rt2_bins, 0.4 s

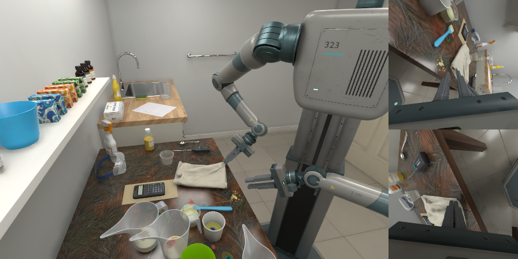R 26 -402 833, 42 -50 -75, -1 83 -56, 2. L 161 -216 881, 8 -86 -50, -4 -50 86, 20. Camera 862 -38 1508, -73 -50 -46, -56 83 0

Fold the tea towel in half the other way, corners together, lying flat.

0 127 129 128 126 125 126 251 128 128 128 128 128 128 215
